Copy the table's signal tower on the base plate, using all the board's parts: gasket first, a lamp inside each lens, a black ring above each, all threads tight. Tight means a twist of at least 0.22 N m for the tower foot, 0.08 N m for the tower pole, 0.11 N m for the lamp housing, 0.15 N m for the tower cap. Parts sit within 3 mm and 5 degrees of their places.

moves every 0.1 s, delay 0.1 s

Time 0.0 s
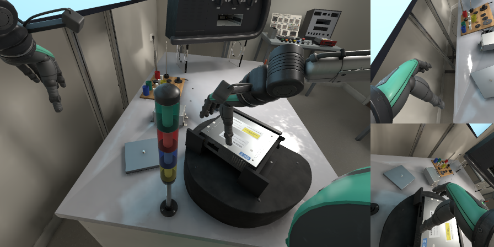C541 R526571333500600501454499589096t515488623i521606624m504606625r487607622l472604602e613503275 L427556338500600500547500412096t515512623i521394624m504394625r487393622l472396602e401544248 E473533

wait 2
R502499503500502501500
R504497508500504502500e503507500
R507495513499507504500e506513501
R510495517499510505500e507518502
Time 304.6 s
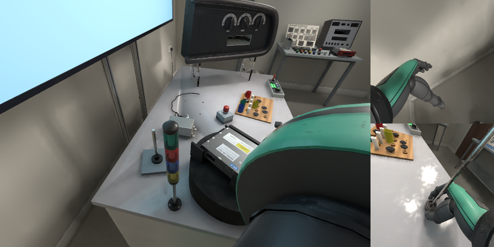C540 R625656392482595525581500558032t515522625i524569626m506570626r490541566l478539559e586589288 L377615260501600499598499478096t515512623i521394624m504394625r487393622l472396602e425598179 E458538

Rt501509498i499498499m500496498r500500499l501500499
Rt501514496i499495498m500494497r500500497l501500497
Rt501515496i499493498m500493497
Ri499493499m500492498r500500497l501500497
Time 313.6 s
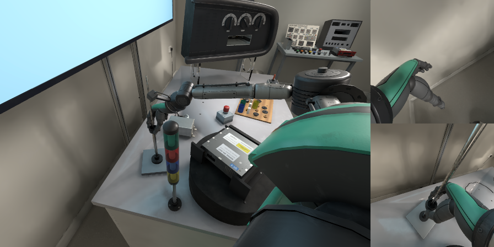C540 R472607373468593481459504591029t516526624i524570625m506571626r490543556l478542551e576543330 L377615260501600499598499478096t515512623i521394624m504394625r487393622l472396602e425598179 E458538

R502502494500547500500
R501501494500556499500
R499499494500561499500
R498497494500559499500
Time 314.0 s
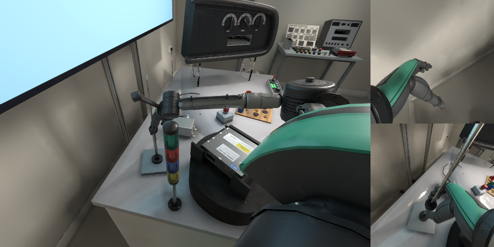C540 R472607373463593506525504597029t516527624i525571625m506570626r490543556l478542551e565552333 L377615260501600499598499478096t515512623i521394624m504394625r487393622l472396602e425598179 E458538

R499496494500539499500
R500496495500517499500
R502497497e496497502
hold
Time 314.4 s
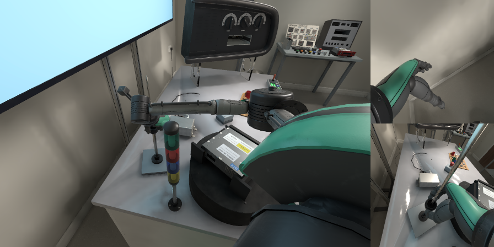C540 R472607372469593521565504576029t516526624i525570625m506570626r490543556l478542551e554555334 L377615260501600499598499478096t515512623i521394624m504394625r487393622l472396602e425598179 E458538

hold
hold
Rt500509498i498493499m500493498
Rt500503499i499498499m500498499
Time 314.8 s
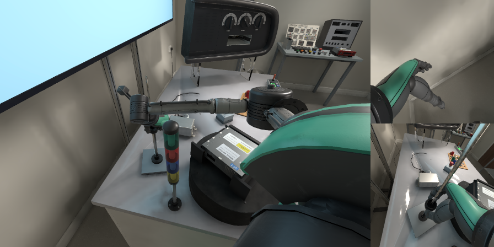C540 R472607372470593521565504576029t516526624i525570625m506570626r490543556l478542551e554555334 L377615260501600499598499478096t515512623i521394624m504394625r487393622l472396602e425598179 E458538

Rt500499500i500501500m500501500
Rt500499500i500501500m500501500
Rt500498500i500501500m500501500
Rt500497500m500502500
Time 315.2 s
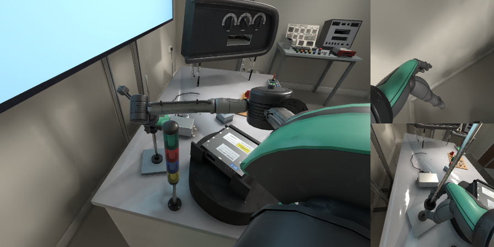C540 R472606372470593521565504576033t516525624i525573626m506572626r490543556l478542551e554555335 L377615260501600499598499478096t515512623i521394624m504394625r487393622l472396602e425598179 E458538

Rt500495500i500502499m500504499
Ri500502499
hold
hold
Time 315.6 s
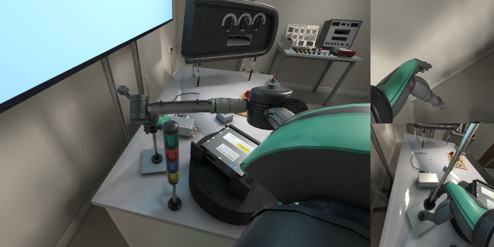C540 R472606372470593521565504576041t516520624i525576625m506576625r490543556l478542551e554555335 L377615260501600499598499478096t515512623i521394624m504394625r487393622l472396602e425598179 E458538

R500500500500496500500i499499500m500499500r500498503l500499501
R501500502500477500500t499499500r500498507l501498505
R502500503500455499500l500499504
R503500503500443499500l500499502
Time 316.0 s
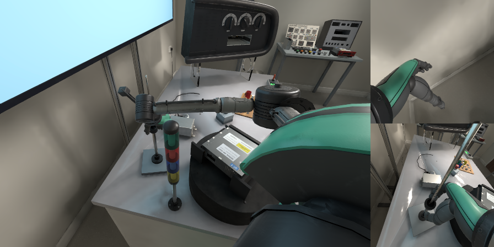C540 R472607372466593511540504592041t515519624i524575625m506575625r490541562l478540555e563552333 L377615260501600499598499478096t515512623i521394624m504394625r487393622l472396602e425598179 E458538

R503499502501441499500r500500502l500500502
R502498502501446500500e532480489
R500498502501453500500i499498501
R498498502500458501500l501500501
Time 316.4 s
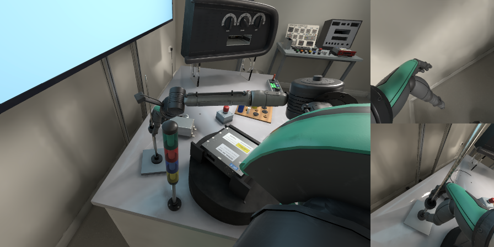C540 R473607372470594486467503594042t515519624i524577625m506576626r490541564l478540556e576545329 L377615260501600499598499478096t515512623i521394624m504394625r487393622l472396602e425598179 E458538

R498499502501460501500
R499499503501462501500i500497500
R499499502501462501500m500498499
R498498502501460501500i500498499
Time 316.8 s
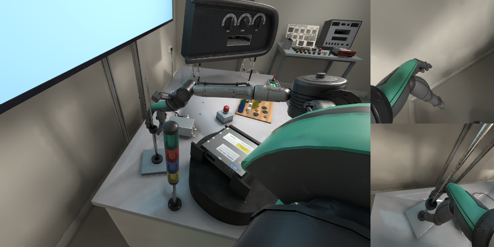C540 R473607373481594473423502564041t515519624i524575626m506576626r490541564l479540557e573546330 L377615260501600499598499478096t515512623i521394624m504394625r487393622l472396602e425598179 E458538

R498499501501457501500i500498499
R497499501501454501500t500503500i500497499m501500500r500500502l500499503e461511512
R497499501501448501500t500509500i500499500
R496498500501449502500t500502500i500499500m500499500l500500502
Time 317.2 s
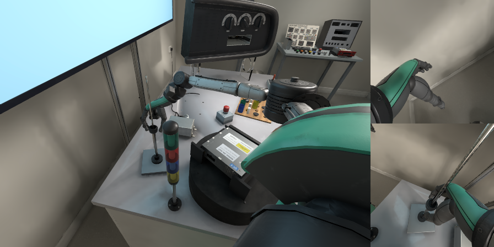C540 R473607374500595468400501505037t515523624i524573625m507576625r490541566l479539559e558550335 L377615260501600499598499478096t515512623i521394624m504394625r487393622l472396602e425598179 E458538

R497499499501468502500t500504499i499497499m499496499r500500498l500500499
R500500499501488500500t501510498i499492499m499492499r500500497l501500497
Rt501513497m500492498r500500497l501500497
R501499500t500509498m500495499r500500497l501501497
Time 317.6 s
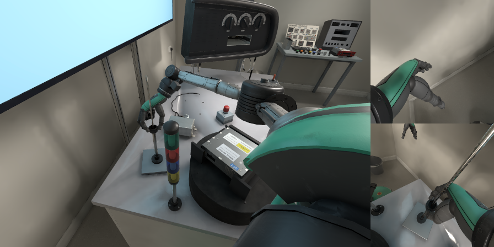C540 R472606373507595470403500476029t516526624i523569625m506572625r490540563l479539557e547552336 L377615260501600499598499478096t515512623i521394624m504394625r487393622l472396602e425598179 E458538

R500500500500500500500t500509498i500495499m500493498r500500497
R500500500500507500500t500509498i500494499r500500497l500500498
R502500500500528500500t500510498r500500497l500500498
R504500500500546499500t501512497l500500498e560489490
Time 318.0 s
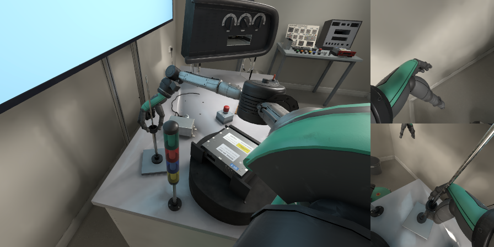C540 R472606373503595469400500491029t515525624i524568625m506571624r490540560l479540554e554552336 L377615260501600499598499478096t515512623i521394624m504394625r487393622l472396602e425598179 E458538

R505500498501550500500r500501497l500501498e558484488
R504500498501546500500m500493499l500501498e545484487
R504500498500542500500e532486489
R503500498500539500500t501510498i498493499m500491498r499501499l500501499
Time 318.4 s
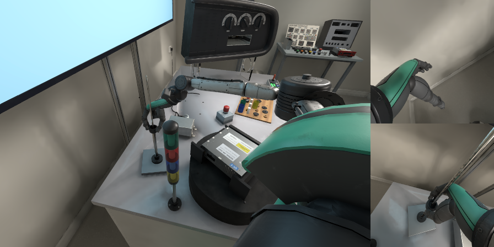C540 R472606373484595474415501553029t515527623i524570625m506573626r490541557l479541552e572546331 L377615260501600499598499478096t515512623i521394624m504394625r487393622l472396602e425598179 E458538

R503501497500537500500
R503501496500537500500
R502501496500539500500
R502501497500541499500
